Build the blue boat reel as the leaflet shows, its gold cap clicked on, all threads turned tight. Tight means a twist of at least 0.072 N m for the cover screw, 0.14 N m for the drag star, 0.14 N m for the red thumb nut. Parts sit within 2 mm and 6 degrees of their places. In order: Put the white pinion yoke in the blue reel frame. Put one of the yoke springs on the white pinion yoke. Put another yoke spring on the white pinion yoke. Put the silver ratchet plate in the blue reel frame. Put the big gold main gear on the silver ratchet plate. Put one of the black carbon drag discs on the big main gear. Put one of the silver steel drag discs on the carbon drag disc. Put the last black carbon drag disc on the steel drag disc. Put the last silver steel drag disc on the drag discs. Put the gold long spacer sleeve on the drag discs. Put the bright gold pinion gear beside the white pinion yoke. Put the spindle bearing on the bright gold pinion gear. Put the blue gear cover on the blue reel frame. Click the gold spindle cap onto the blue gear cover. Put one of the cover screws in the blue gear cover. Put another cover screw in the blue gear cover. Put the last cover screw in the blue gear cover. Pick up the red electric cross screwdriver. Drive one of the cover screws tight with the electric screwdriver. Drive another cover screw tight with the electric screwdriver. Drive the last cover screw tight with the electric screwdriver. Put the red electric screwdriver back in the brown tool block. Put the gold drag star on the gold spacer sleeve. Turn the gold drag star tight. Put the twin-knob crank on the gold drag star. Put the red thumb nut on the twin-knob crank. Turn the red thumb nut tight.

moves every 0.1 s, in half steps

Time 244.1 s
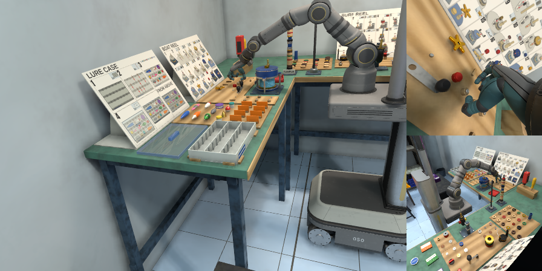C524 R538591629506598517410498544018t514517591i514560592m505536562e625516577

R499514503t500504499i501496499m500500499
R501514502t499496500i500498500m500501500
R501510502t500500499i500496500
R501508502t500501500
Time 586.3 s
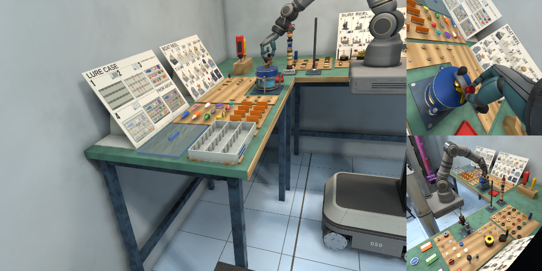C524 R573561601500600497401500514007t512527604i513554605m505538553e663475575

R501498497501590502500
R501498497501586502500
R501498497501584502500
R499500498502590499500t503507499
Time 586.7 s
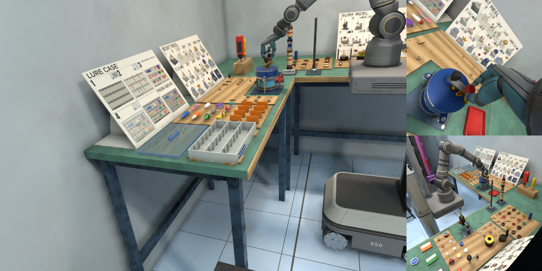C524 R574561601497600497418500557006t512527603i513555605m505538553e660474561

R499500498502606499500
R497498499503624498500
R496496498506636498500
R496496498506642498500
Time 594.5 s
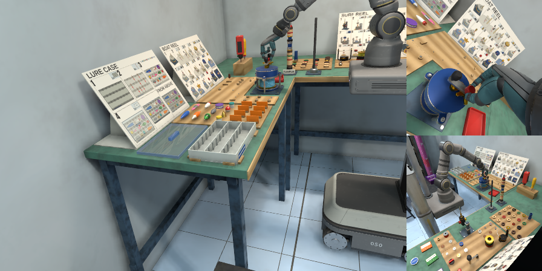C524 R573561601498600497416500554006t512527604i513553605m506538553e660474563

R499498498503602501500
R497498499504620499500e437542390
R497496499504634499500
R497496499506640498500
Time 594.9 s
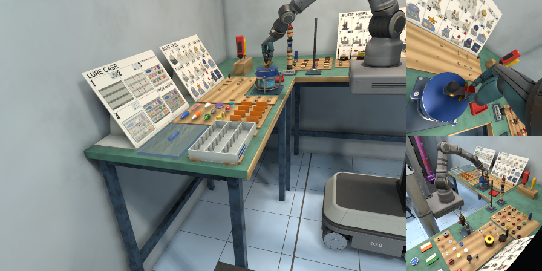C524 R574561602497600498460501592007t513527604i513553605m506538553e651479548

R497496499504644499500
R497498499504644499500
R497498499502644499500
R497498499502636499500
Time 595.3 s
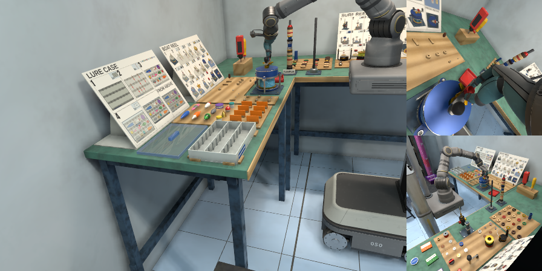C524 R576561602497600501535500594007t512525604i513552605m506538553e637492542

R499498498501600497500
R499500498501558497500
hold
hold
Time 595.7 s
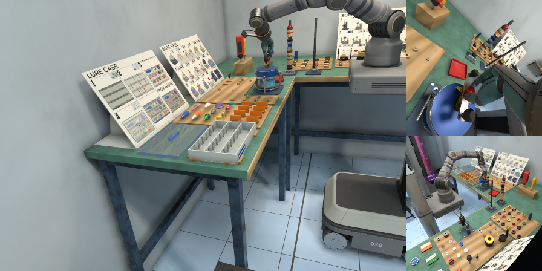C524 R577561601498600503571499570007t512526604i513553605m506538553e630502546

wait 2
Rt503510497i501491497
Rt501503499i500497499
Rt500499500i500501500
Rt500498500
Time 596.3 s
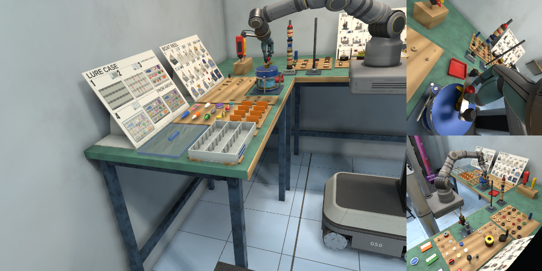C524 R576561601499600503572499570009t512525604i513555606m506538553e629502547

Rt500498500i500501500
Rt500497500i500501500
Rt500496500i500503500
hold
R501498502
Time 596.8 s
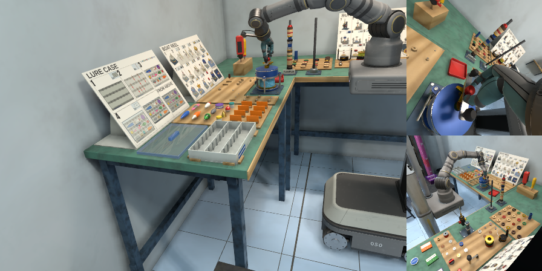C524 R576561601499600503572499570014t512521604i513557606m506538553e629502547

Rm500499504
Rt501500500m500498506
R501498502m500498506
R501496502500494500500m500500503
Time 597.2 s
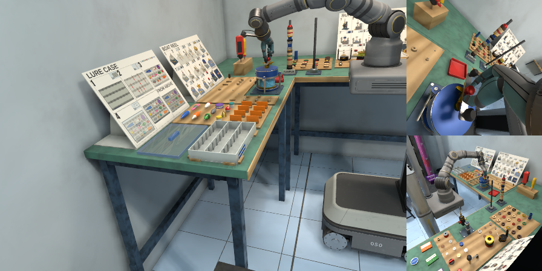C524 R576561601499600503572499570014t512521604i513558606m506536558e629502547

R499496503500458500500m500500502
R499496503500418500500m500500502
R501496502500384500500
R502498499500366500500m499500502
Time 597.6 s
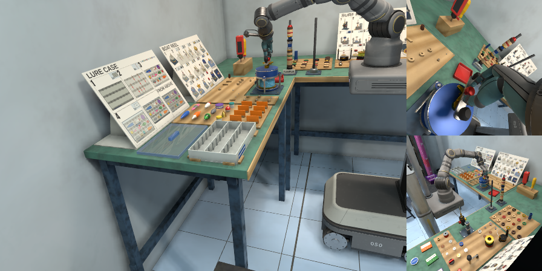C524 R575560602498600502546499589014t513521604i513558606m506536560e635495543

R502500499500358500500
R502502499500356500500
R501502497500354500500m500501501
R502502496498358501500
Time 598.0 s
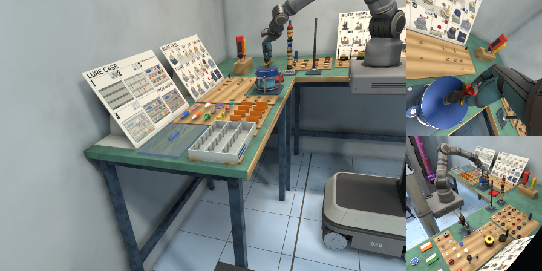C524 R574560602498600500472500596014t513521604i513558606m505536561e649481545

R502500499499372503500
R501496502501390504500
R499492503501404504500
R499492503502410503500
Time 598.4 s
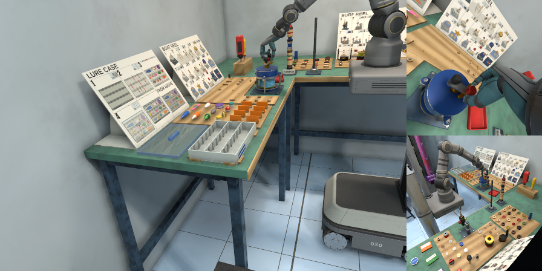C524 R573561601499600498420500560015t513521604i513558606m505537562e658475559

R501492504501412502500
R499492506499414503500
R498492504498406504500
R497494502497390502500
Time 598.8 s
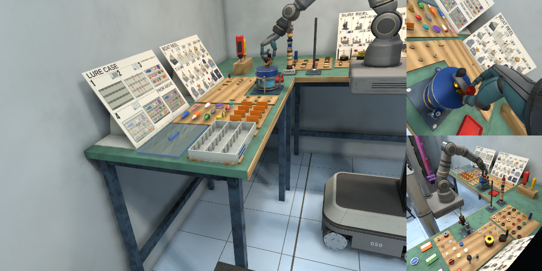C524 R573561600500600499402500518015t513521604i513558606m505537562e663475573

R496494501495372503500
R495494503495362503500
R497494502495358503500
R501496504495356503500
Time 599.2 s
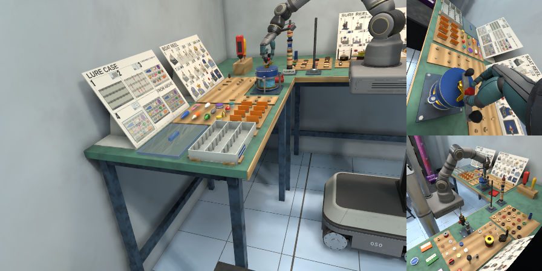C524 R573560598501600499413500450015t513521604i513558606m505537562e660482588

R502498503496356501500
R502500503497356499500
R502500503497358499500
R502502503499358498500
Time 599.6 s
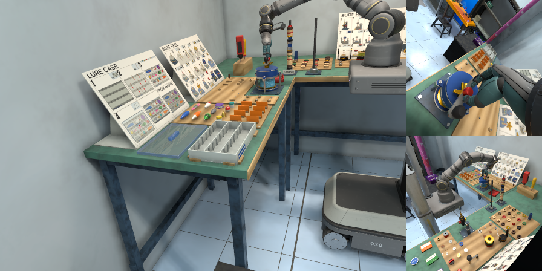C524 R574560597501600499473499404015t513520604i513558606m505537562e648497597

R503504505498376497500
R505506504499416496500
Rt500505500i500494500
hold
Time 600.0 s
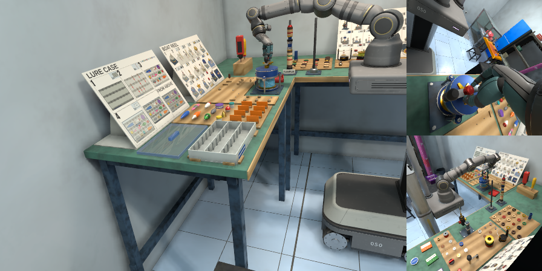C524 R575560598502600499526499403014t513521604i513558606m505537562e636512594

R503500501i501494500
Rt500499500i501495500
R500500500500500500500t500504499i501494498
Rt501510497i501489496m500500497
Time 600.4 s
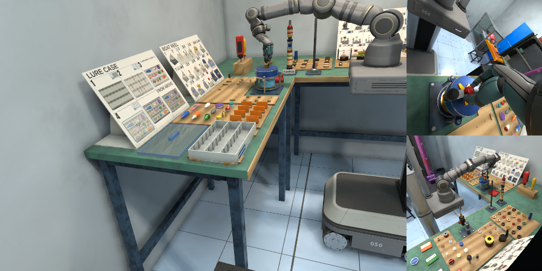C524 R575561597503600500528499404009t513523605i513553606m505537562e635512594

Rt501515496i502486495
Ri502487496
R501498502500520500500m500500497
R501498502500560500500
R503498501500598500500m500500497
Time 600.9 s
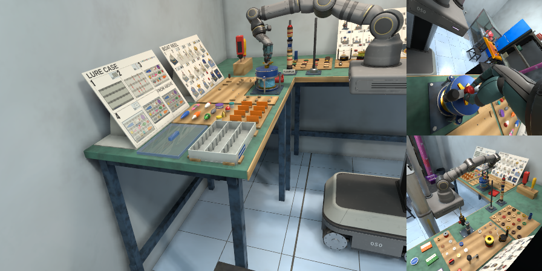C524 R575561597503600500519499402008t513525604i513552605m505537558e637510595

R503498501500626500500
R503498501498638501500e601384492
R501498502498644501500t503513496m500500498
R501498502498646501500
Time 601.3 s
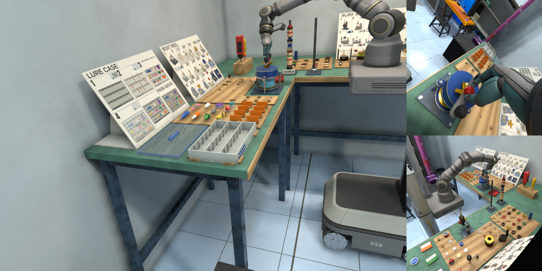C524 R573561598502600498453499412007t511524604i513551605m505537556e652493596

R501498502498646501500
R501500502500644500500m500500498
R503500501500644500500
R503500501500636500500
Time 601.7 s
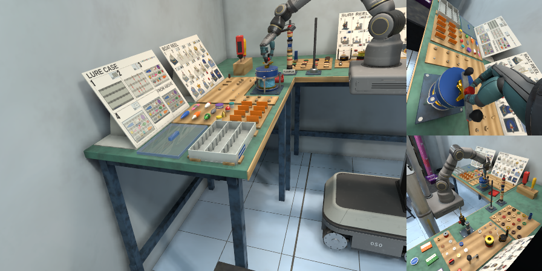C524 R572561599501600497405500470007t511524604i513551605m505537554e662480584

R503498501501620502500t505514496m500501499
R503498501501604502500
R502498499501594502500
R501498497499588503500
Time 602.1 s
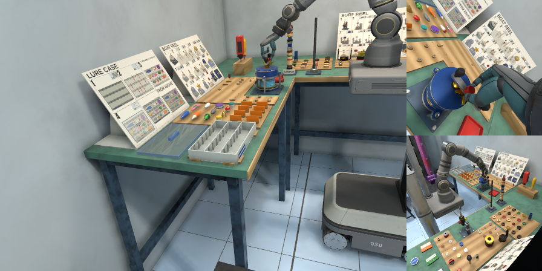C524 R573561601499600497405500531007t513526604i513553606m505538553e662475570

R501498497501586502500
R499498498501584502500
R499500498502596499500
R497498499503614498500t503510497i502486495
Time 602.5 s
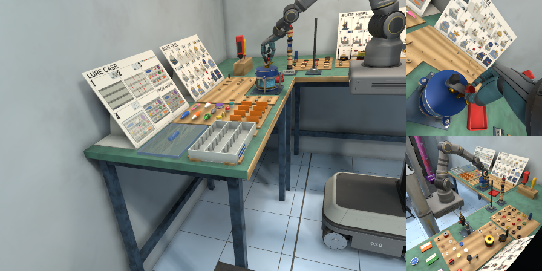C524 R574561602497600497429500570007t513526604i513553606m505538553e657475557

R497496499503630498500e427556393
R497496499506640498500
R496496498506642498500
R498496497506644498500
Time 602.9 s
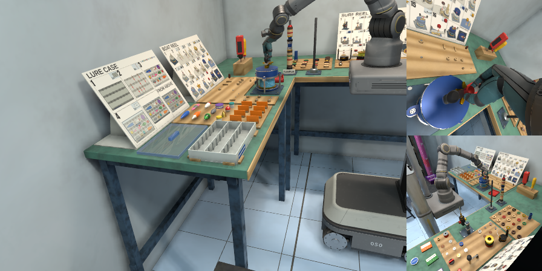C524 R575561602497600499492501600008t514525604i513552605m505538553e646484543

R498496497503644498500t502513496i502488496
R498498497502642499500
R498498497501612497500
R498498497501570497500
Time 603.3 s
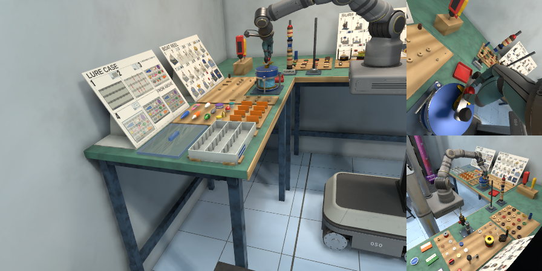C524 R576561602497600502561500579008t512525604i513552605m505538553e632499544

hold
hold
R499498498
hold
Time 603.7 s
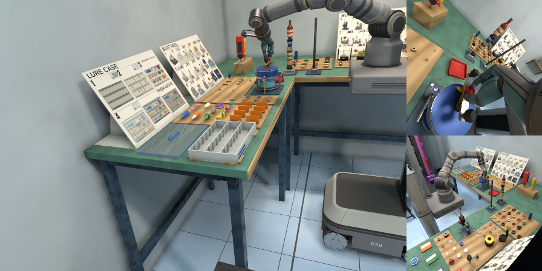C524 R577561601498600503572499569007t512525604i513552605m505538553e629503546

Rt504511497i501489496
Rt502505499i501495499
Rt499500500i500501500
Rt499499500
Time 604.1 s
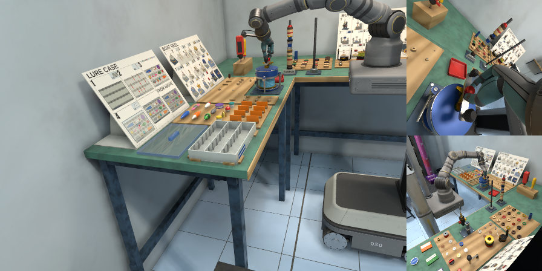C524 R576561601498600503572499569008t512525604i513554606m505538553e629503546

Rt500498500i500501500
Rt500497500i500501500
Rt500497500i500502500
Rt500498500
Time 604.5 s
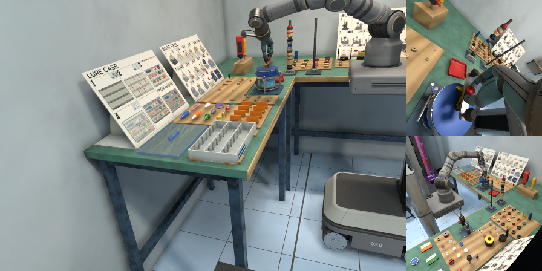C524 R576561601499600503572499570013t512522604i513556606m505538553e629503546

Ri500501499
Ri500501500m500499502
Ri500501500m500499505
R501498502t501499500m500498506
R501496502m500499506
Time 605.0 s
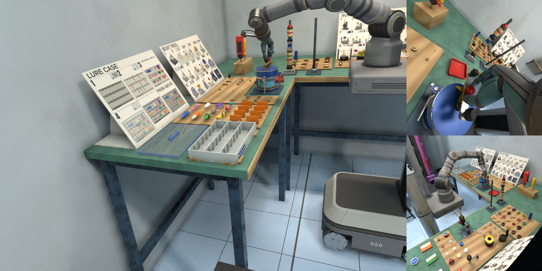C524 R576561601499600503572499570013t512521604i513558606m505536558e629503546

R501494502500470500500m500500504
R499494503500428500500m500501503
R501496502500390500500m500500502
R503498501500368500500m500500502
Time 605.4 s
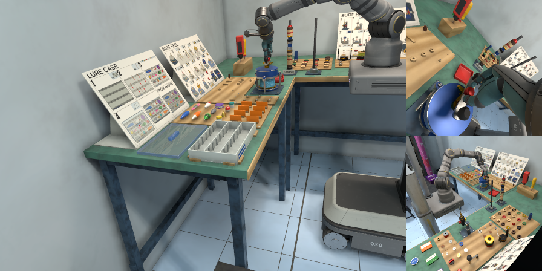C524 R575560602498600502543499590014t513521604i513558606m505536561e634497542

R502500499500360500500
R502500499500356500500
R501502497500356500500
R501502497500356500500
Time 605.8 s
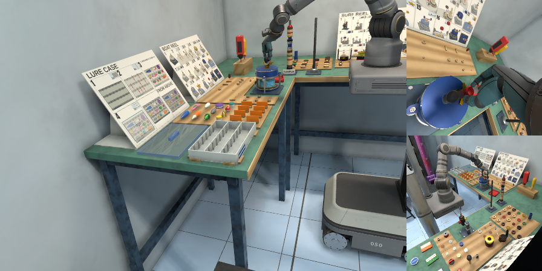C524 R574560602498600499468500595014t513521604i513558606m505536562e648482544

R501500497499368503500
R502498499499384503500
R501494502501400504500
R499494503502408503500
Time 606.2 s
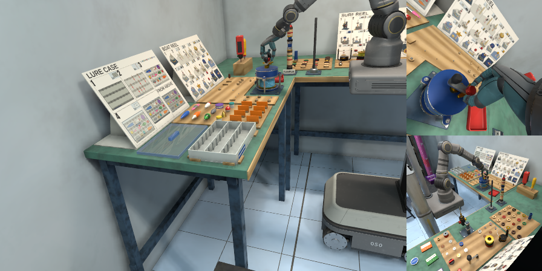C524 R573561601499600498419500558014t513521604i513558606m505536562e658475558

R498492504502412503500
R498492504499414503500
R498492504499410503500
R497494502497394502500
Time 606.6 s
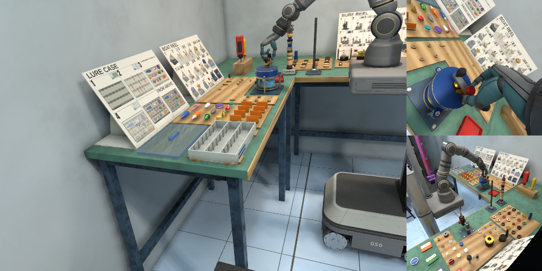C524 R573561600500600499401500515014t513521604i513558606m505536562e662475571

R497494502497376502500
R497492502495364503500
R497492502495358503500
R499494503495356503500
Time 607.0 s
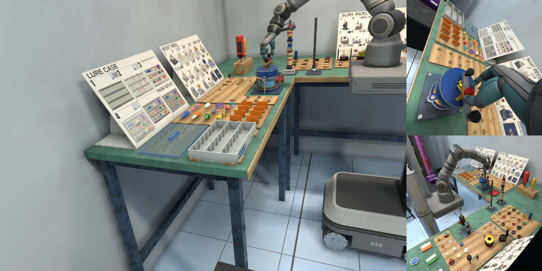C524 R573560598501600499415500447014t513521604i513558606m505536562e660481586

R499498503496356501500
R502500503496356501500
R503502505497356499500
R503502505499358498500t500500501
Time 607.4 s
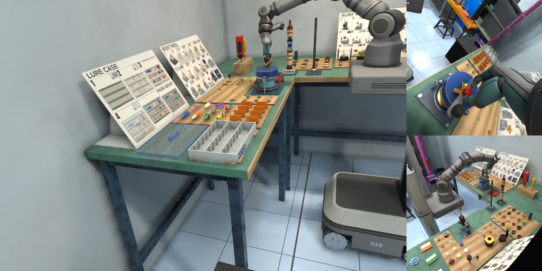C524 R574560597501600499476499403014t513520604i513558606m505536562e649496596

R503504505499368498500
R504504502499404496500
R506506501t500504500i500496500
Rt500507500i500494500
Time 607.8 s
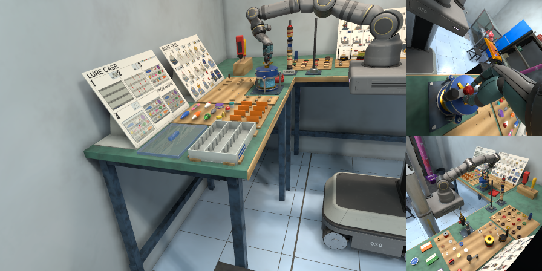C524 R575561598502600500526499403012t513522605i513556606m505536562e636511594

hold
Rt500506500i500496500
Rt501505498i501495498
Rt501510497i502490497m500500498
Rt501515495i502485495m500500497
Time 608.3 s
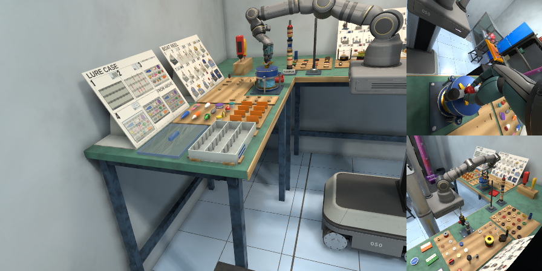C524 R575561598503600500527499404008t513525605i513554605m506537561e635512594

hold
R501498502500510500500m500500497
R501498502500546500500t502515495m500500497
R501498502498586501500
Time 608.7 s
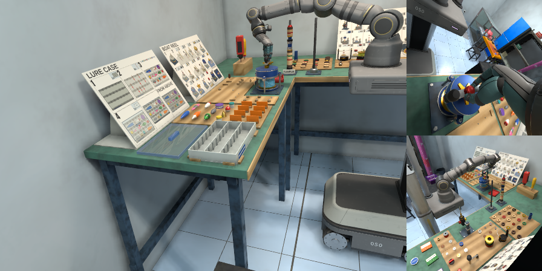C524 R575561598503600500517499401007t512525605i513553605m506537558e637511594

R501498502498620501500
R502498499498636501500t502513496i502488496m500500497
R502498499500644500500t502514496i502487496
R502498499500644500500
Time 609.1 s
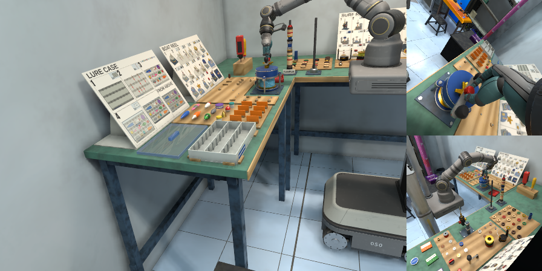C524 R573561598502600498449499414007t512525605i513551605m506537555e651494596

R503498501500644500500m500500498
R503498501498644501500t504515495i502489496m500501498
R503500501500644500500
R503500501500640500500
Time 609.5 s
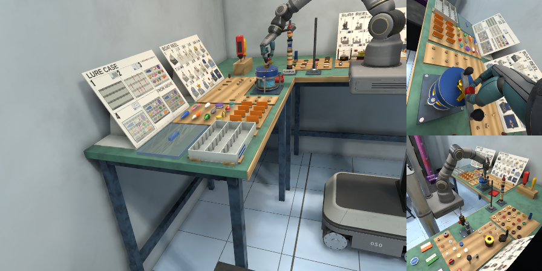C524 R573561599501600497403500474007t511525604i513552605m506538553e662480586

R503500501501626502500
R502498499501608502500
R500498500501596502500
R499498498501588502500
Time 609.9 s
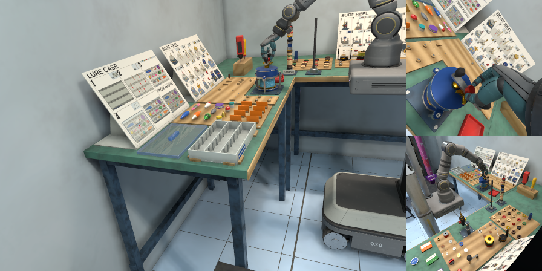C524 R573561601499600497406500533006t512527604i513553605m506538553e662475571

R499498498501586502500
R499498498501586502500
R497498499502596499500
R497496499503612498500t504512497i502486496
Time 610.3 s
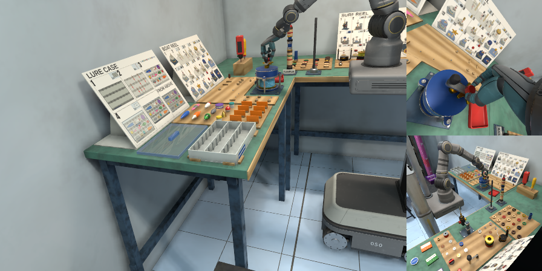C524 R574561601497600496432501573006t512527604i513554605m506538553e658475558

R497496499504628499500
R496494501506638498500
R497496499506642498500
R497496499506644498500
